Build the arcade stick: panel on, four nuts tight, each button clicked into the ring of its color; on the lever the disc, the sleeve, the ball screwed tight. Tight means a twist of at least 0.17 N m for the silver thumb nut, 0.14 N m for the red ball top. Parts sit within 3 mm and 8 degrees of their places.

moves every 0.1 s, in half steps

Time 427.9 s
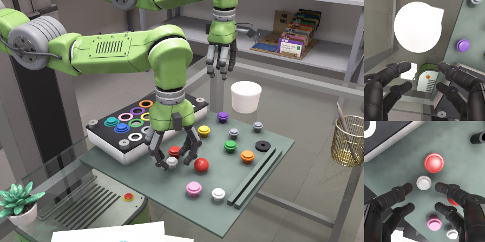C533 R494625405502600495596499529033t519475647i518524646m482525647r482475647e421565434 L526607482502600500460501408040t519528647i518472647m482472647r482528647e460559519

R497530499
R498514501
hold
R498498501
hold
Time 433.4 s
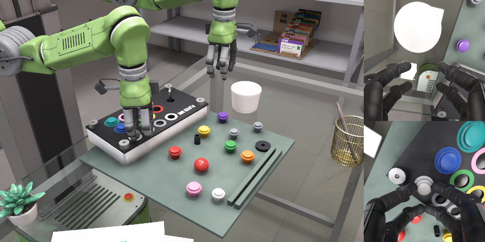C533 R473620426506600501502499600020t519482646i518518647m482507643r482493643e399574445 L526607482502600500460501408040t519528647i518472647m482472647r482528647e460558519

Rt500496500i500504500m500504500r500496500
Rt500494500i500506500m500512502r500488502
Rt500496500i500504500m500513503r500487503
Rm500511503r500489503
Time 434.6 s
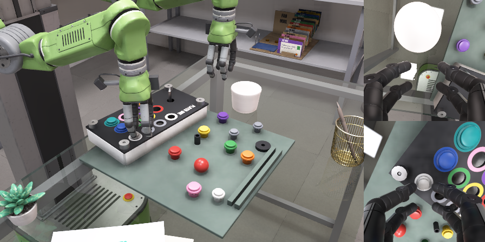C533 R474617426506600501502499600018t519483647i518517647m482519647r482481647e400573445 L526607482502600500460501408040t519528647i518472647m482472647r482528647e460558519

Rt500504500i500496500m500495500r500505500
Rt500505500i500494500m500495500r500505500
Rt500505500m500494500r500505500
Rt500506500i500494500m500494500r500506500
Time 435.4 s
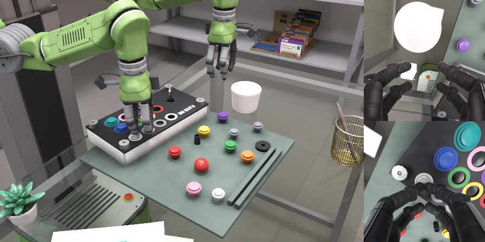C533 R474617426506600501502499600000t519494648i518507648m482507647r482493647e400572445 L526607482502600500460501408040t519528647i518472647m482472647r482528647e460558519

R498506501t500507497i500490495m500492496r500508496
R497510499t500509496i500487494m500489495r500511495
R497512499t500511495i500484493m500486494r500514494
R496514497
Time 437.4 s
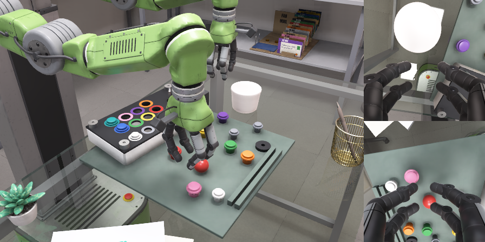C533 R502615394502600506426498567019t518482647i518518646m482518646r482482646e434564425 L526607482502600500460501408040t519528647i518472647m482472647r482528647e460558519

R518504479496486497500t500490500i500510500m500510500r500490500
R507502492497492499500
R500500500499498498500
hold
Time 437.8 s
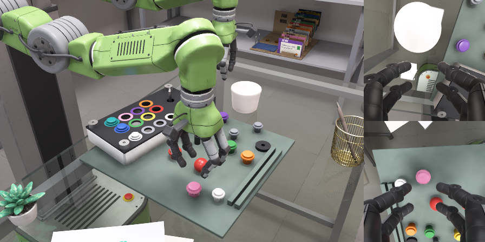C533 R505616391502600505421499562038t518473647i518527646m482527646r482473646e436562423 L526607482502600500460501408040t519528647i518472647m482472647r482528647e460558519

hold
R500504500e500490500
R502514499e502492499
R502528499
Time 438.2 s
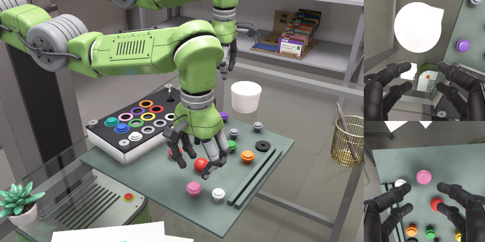C533 R506617391503600505421499562039t518472647i518528646m482528646r482473646e436561423 L527607482502600500460501408040t519528647i518472647m482472647r482528647e460558519

R500540500
R500542500
R498540501
R497528499
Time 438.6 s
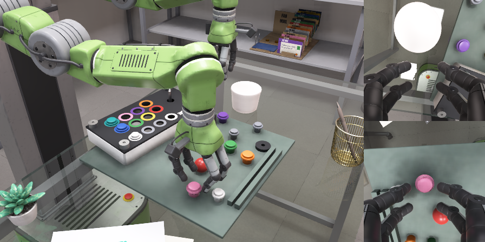C533 R506626391502600505422499562039t518472647i518528646m482528646r482473646e436564423 L526607482502600500460501408040t519528647i518472647m482472647r482528647e460558519

R497516499
R498506501
hold
hold
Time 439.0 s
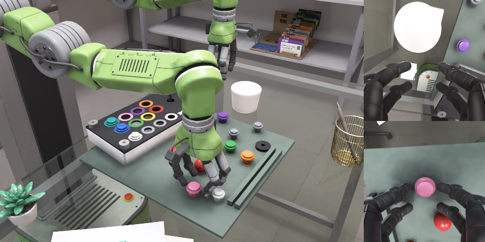C533 R506629391503600505422499562039t518472647i518528646m482528646r482473646e436565423 L526607482502600500460501408040t519528647i518472647m482472647r482528647e460558519

hold
Rt500506500i500495500m500495500r500505500
Rt500511500i500489500m500489500r500511500
Rt500501500i500498500m500498500r500502500
Rt500504498i500493498m500493498r500507498
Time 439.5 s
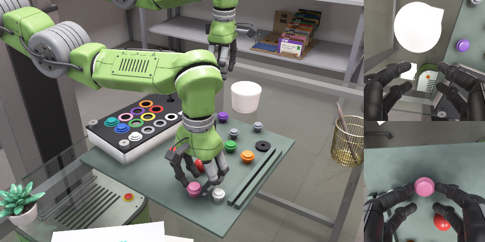C533 R506629391503600505422499562031t518477647i518523647m482522646r482479646e436565423 L526607482502600500460501408040t519528647i518472647m482472647r482528647e460558519

Rt500507497i500488496m500491497r500509497
Rt500510497i500487496m500488496r500511496
Rt500510497i500487496r500509497
Rt500510497i500487496m500495498
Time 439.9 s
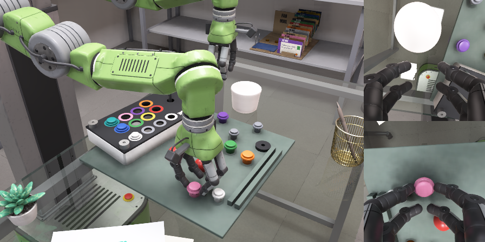C533 R506629391503600505422499562027t518479646i518522646m482511642r482490642e436565423 L526607482502600500460501408040t519528647i518472647m482472647r482528647e460558519

Rm500498500
Rr500501500
hold
R498496501
R496490502
R496480502
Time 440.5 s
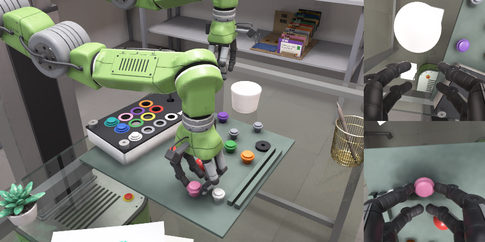C533 R506628391503600505422499562027t518479646i518522646m482509643r482491642e436565423 L526607482502600500460501408040t519528647i518472647m482472647r482528647e460558519

R498470501
R493462508
R483456523
R472456542
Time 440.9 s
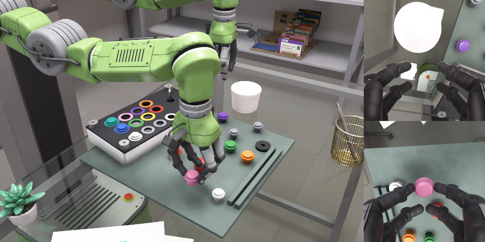C533 R504620393503600505422500562027t518479646i518522646m482509643r482491642e434564424 L527607482502600500460501408040t519528647i518472647m482472647r482528647e460558519

R461460564
R451468578501498502500
R444474586
R440480587
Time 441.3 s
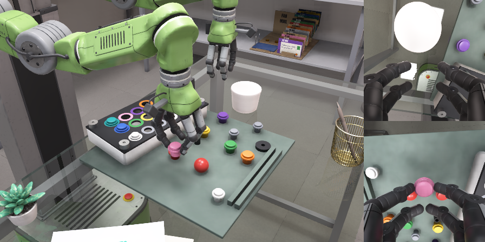C533 R494613409504600504421500561027t518479646i518522646m482509643r482491642e423568434 L526607482502600500460501408040t519528647i518472647m482472647r482528647e460558519

R438486583501498502500e441514543
R439490582e443514537
R439492585e440504536 Le502500499
R437494586504498503500
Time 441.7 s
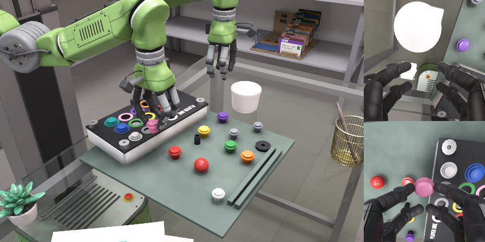C533 R481610427504600504421501561027t518479646i518522646m482509643r482491642e409571443 L526607482502600500460501408040t519528647i518472647m482472647r482528647e460558519

R438496583
R439500580
R442506578
R450514568
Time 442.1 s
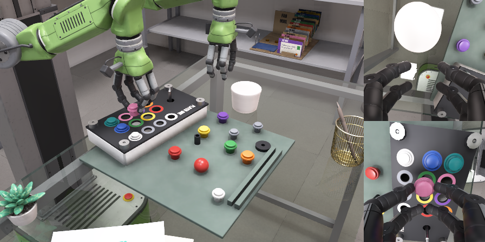C533 R468610444504600505420500560027t518479646i518522646m482509643r482491642e394571449 L526607482502600500460501408040t519528647i518472647m482472647r482528647e460558519

R460522548501498502500
R476526531
R489524513
R496516505
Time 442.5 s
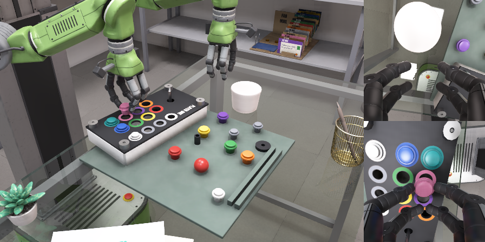C533 R462615452503600505420500559027t518479646i518522646m482509643r482491642e388573450 L526607482502600500460501408040t519528647i518472647m482472647r482528647e460558519

R498506501501500502500
hold
hold
hold
R496504500
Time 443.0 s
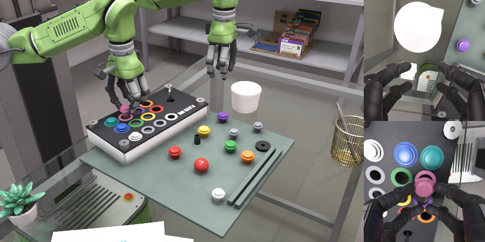C533 R462616452502600505420499559027t518479646i518522646m482509643r482491642e388573450 L526607482502600500460501408040t519528647i518472647m482472647r482528647e460558519

R494508501
hold
hold
hold
R497502499
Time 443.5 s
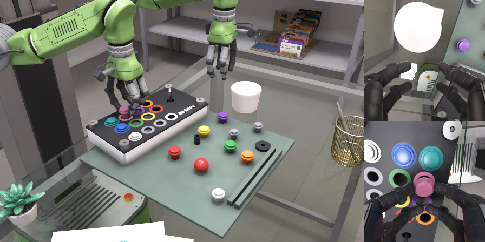C533 R462617452502600505420499559027t518479646i518522646m482509643r482491642e387574450 L526607482502600500460501408040t519528647i518472647m482472647r482528647e460558519

R499506498
R500508500
R498510501
Rt500509498i500486496m500498500r500501500
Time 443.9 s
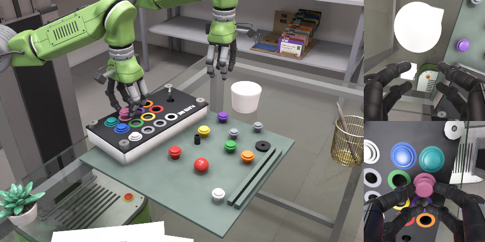C533 R462619452502600505420499559025t518480646i518521646m482509643r482491642e387575450 L526607482502600500460501408040t519528647i518472647m482472647r482528647e460558519

hold
hold
hold
R496500502t500510497i500486496r500501500
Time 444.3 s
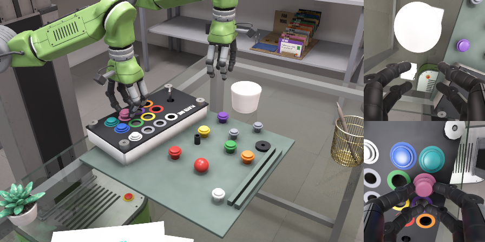C533 R462619452502600505420499559025t518480647i518520646m482508643r482492642e387575450 L526607482502600500460501408040t519528647i518472647m482472647r482528647e460558519

R497502504t500508498i500489497
Rt500503499i500496499
Rt500499500i500501500m500501500r500499500
Rt500498500i500502500m500502500r500498500
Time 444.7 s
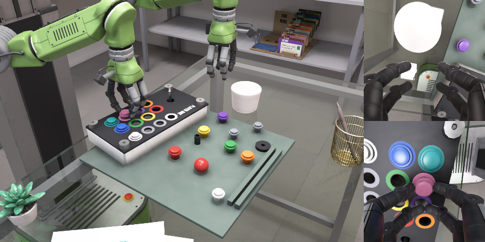C533 R462619452502600505420499559027t518479647i518521647m482508643r482492642e387575450 L526607482502600500460501408040t519528647i518472647m482472647r482528647e460558519

Rt500498499i500502499m500503500r500497500
Rt500498499i500502499m500503500r500496500
Rt500495499i500505499m500509501r500491501
Rt500494500i500507500m500513503r500487503
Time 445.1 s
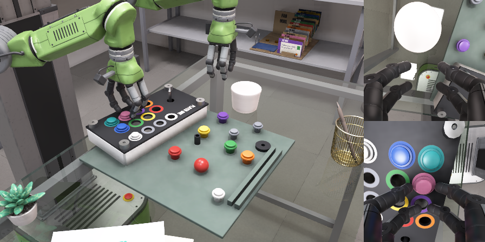C533 R462619452502600505420499559035t518474646i518525646m482514643r482486643e387575450 L526607482502600500460501408040t519528647i518472647m482472647r482528647e460558519

Rt500497501i500505501m500513503r500488504
Ri500501501m500510503r500491503
R497496499t500501500r500495501
R498488501i500498500r500497501
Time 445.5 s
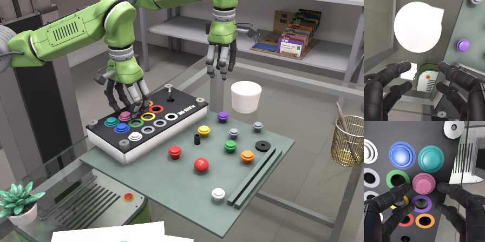C533 R462619452502600505420499559039t518473647i518528647m482526647r482475646e387575450 L526607482502600500460501408040t519528647i518472647m482472647r482528647e460558519

R498482501t500504500i500497500m500497500r500502501
R500484500t500509500i500492500m500491500r500509500
R500492500t500512500i500488500m500488500r500512500
Rt500511500i500488500m500495500r500506500
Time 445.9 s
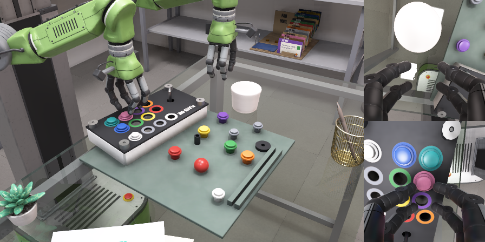C533 R462616452502600505420499559021t518483647i518519647m482517647r482483647e387574450 L526607482502600500460501408040t519528647i518472647m482472647r482528647e460558519

Rt500505500i500495500m500494500r500505500
Rt500505500i500495500m500494500r500506500
Rt500505500i500495500
Rt500505500i500495500m500494500r500506500
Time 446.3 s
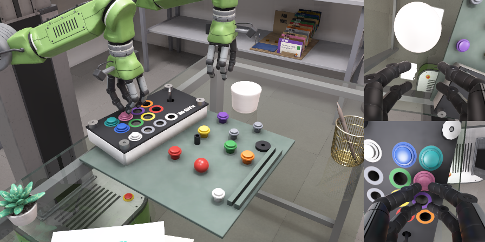C533 R462616452502600505420499559007t518490647i518512647m482511647r482489647e388573450 L526607482502600500460501408040t519528647i518472647m482472647r482528647e460558519

Rt500505500i500494500m500494500r500506500
Rt500505500i500494500m500494500r500506500
Rt500504500i500494500m500495500r500505500
Rt500502499i500497498m500496498r500504498
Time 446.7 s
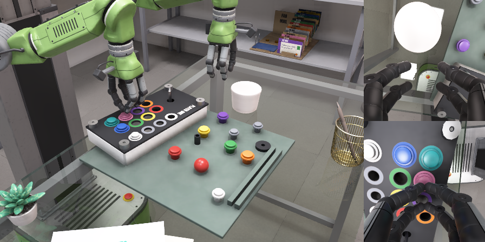C533 R462616452502600505420499559000t518494647i518508648m482507648r482493648e388573450 L526607482502600500460501408040t519528647i518472647m482472647r482528647e460558519

R498504501t500506497i500491496m500490496r500510496
R498508501t500510495i500487493m500486493r500514493
R498510501t500511496i500485494m500484493r500516493
R496512500t500510496r500515493
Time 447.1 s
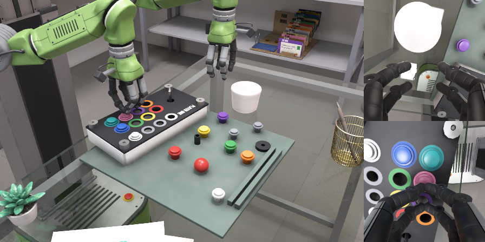C533 R462618452503600505420499559000t518496646i518507646m482505647r482494647e388574450 L526607482502600500460501408040t519528647i518472647m482472647r482528647e460558519

Ri500486494
hold
hold
R496500500
R497492499502504499500
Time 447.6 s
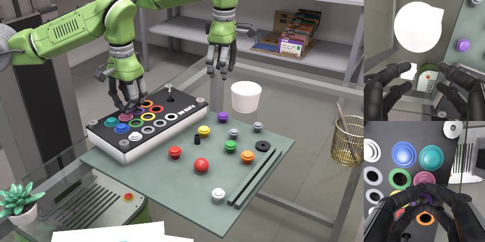C533 R462617452502600505420499559000t518496647i518507647m482505647r482494647e388574450 L526607482502600500460501408040t519528647i518472647m482472647r482528647e460558519

R504482491502516499500t500509496m500486493r500514493
R513474482500534500500t500508496i500487494
R522480470500554500500t500505497i500491496m500491495r500509495
R530486459500572500500t500501499i500496498m500497498r500503498
